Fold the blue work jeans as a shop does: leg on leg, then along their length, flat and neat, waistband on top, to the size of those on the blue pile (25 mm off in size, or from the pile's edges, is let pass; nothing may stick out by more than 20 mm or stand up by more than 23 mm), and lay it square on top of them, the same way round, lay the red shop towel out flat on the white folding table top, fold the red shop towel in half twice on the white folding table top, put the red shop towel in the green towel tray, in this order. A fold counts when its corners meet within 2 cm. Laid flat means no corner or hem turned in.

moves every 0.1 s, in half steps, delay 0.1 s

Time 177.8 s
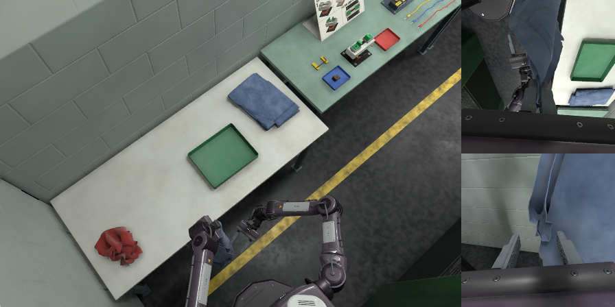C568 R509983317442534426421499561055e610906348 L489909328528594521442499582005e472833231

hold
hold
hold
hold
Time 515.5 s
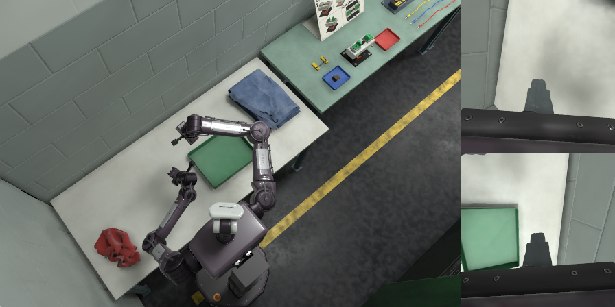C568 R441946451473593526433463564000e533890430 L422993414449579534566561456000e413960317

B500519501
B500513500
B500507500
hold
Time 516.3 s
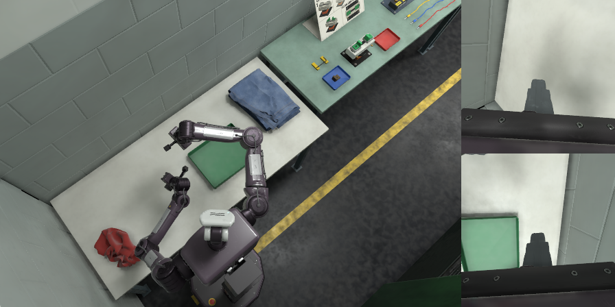C568 R435946446473593526433463564000e526890424 L415993408449579534566562456000e405960310

hold
R486522464496500502540e491492499 L481508460503488492540
R473546433489500505540e486484495 L466516426506474485540
R469552421488500507540e483486496 L458520416508470481540
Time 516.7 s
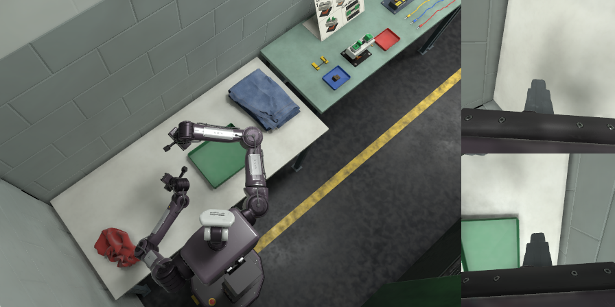C568 R433949443472593524433463564000e525889424 L413994405449580533569560459000e404960308

R472550423489500505540 L454522418508470481540
R476550425487500505533 L456524419507470483530
R476554428487500505500e479526503 L456524419506470485500
R477552431488498507500 L454524418507470483500
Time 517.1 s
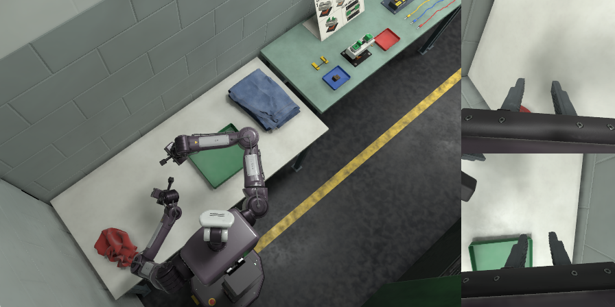C568 R426962424468594514435467568043e521891424 L402999385455586526585550483050e401965287

R476552425488498507500 L454526418507472483500
R476550425487500505500 L456526419507472483500
R476546428489500505500 L455524421507470483500e554528442
R476546428489500505500 L456524422507470483500
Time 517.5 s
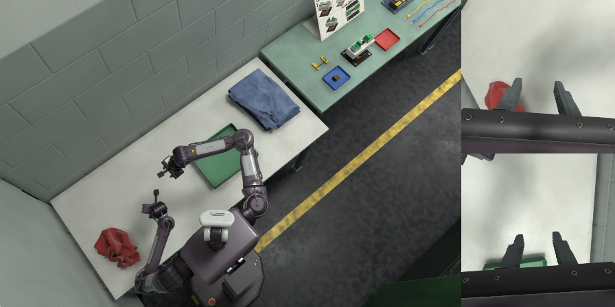C568 R421973411465593506435471570043e517897424 L393999369461590522592539503050e408969273

R477548427487500505500 L458524423506470485500
R480546426487500505500 L461524423506470485500
R480546426488498507500 L461522423507470483500
R476546428488498507500 L460520420507470483500
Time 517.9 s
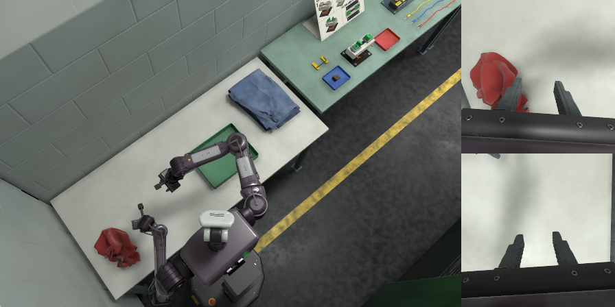C568 R415985393461592497436475573043e509907422 L382999349470594518593524529050e433976263

R474546432488500507500 L460520417507472483500
R472548430488500507500 L456520419505472482500
R475548427488500507500 L455520424505470482500
R475546427487500505500 L456522426507470483500
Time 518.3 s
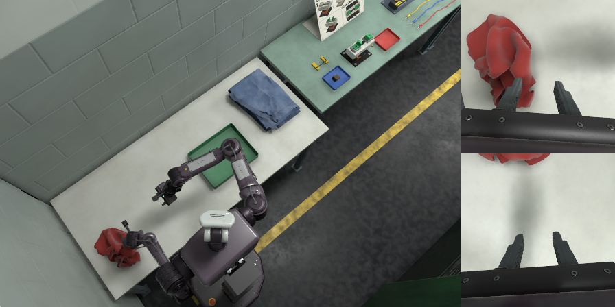C568 R409996377457589488437479575043e502917418 L372999330480596517586509550050e450978272

R474542434489500505500 L461524433506472485500
R485524458495500504500 L479516459504484491500
R497506486e492502497
hold
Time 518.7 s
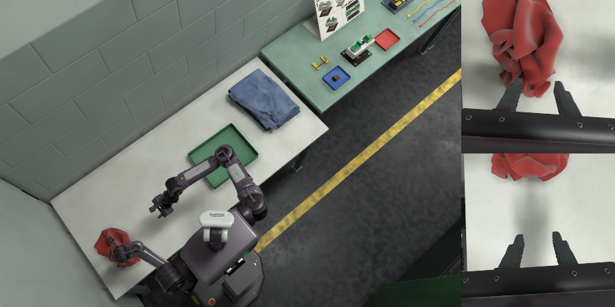C568 R404999365454587483438482576043e498923415 L365999318486597519577499563050e452979280

hold
hold
hold
L502498501
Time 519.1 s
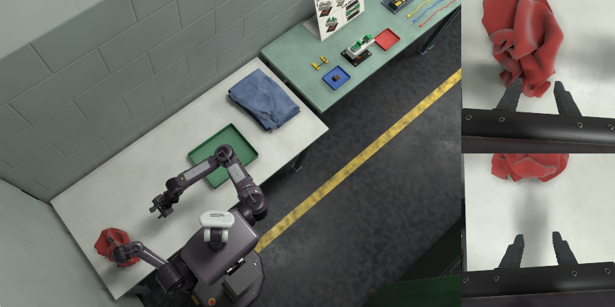C568 R404999366454587483438482576043e498922415 L365999319486597518577499563050e452979279

R505500503 L505498503
hold
hold
hold
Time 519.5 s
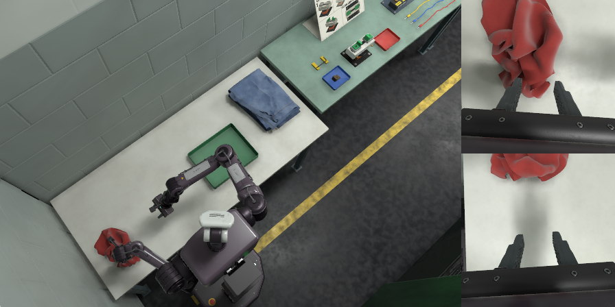C568 R405999366454587483438482576043e498922416 L365999319486597518577499563050e452979279

hold
L506502499493510507481
L509504497485520514500
L511504495484524516500
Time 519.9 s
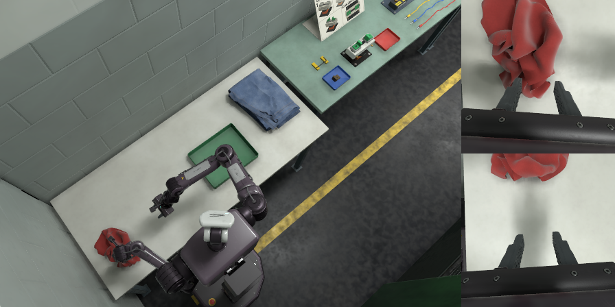C568 R404999366454587483438482576043e498922416 L366999320484597517579502561050e452979277

L509506497486524517500e499494466
R503498499 L509506497485524519500
L509504497483524518500
L508504496484524516500
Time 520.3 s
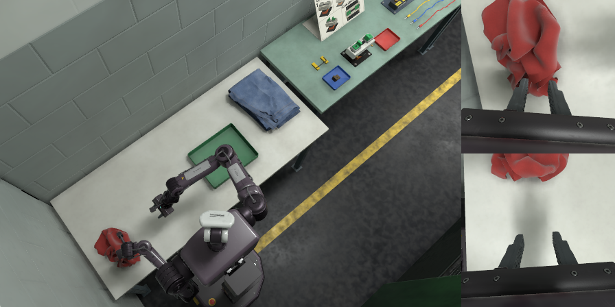C568 R405999366454587483438482576043e498922416 L367999319474596508588520544031e452978267

L506506495484524516500e485490461
L507506497486524517500
L508506498486524517500
L510504500483524518500
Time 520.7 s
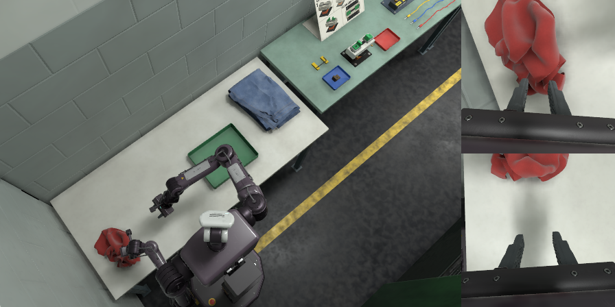C568 R405999366454587483438482576043e498922416 L369999318461592502590538521031e448975254

L508504498483522518500
L508506496484522516500
L509506497484524516500
L508504498486524517500
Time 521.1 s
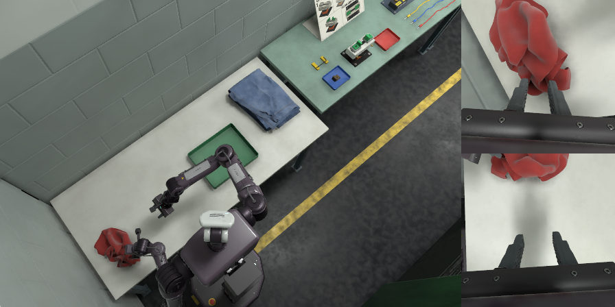C568 R404999366454587483438482576043e498922416 L370999318450586499586550499031e436971245

L507504500486524517500
L508504498484524516500
L508502498483524518500
L508504498483524518500
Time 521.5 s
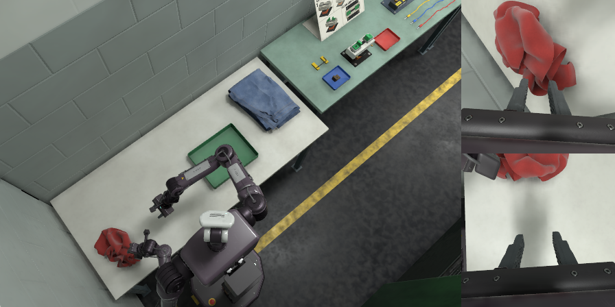C568 R405999366454587483438482576043e498922416 L371999318440580500578559480031e431968242

L507504500484524516500
L504504501484524516500
L500506500486522517500
L496514499490512510500
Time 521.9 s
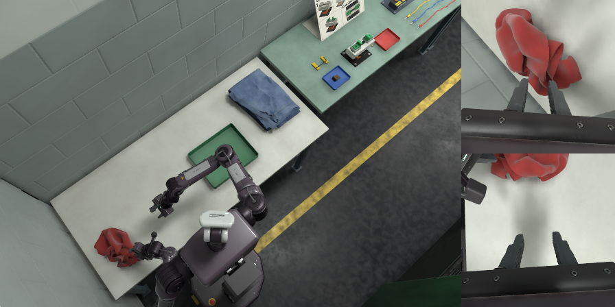C568 R405999366454587483438482576043e498922416 L372999318429571503563565456031e427967241

L493520500498504503500
L490522500
L487522501
L484522502
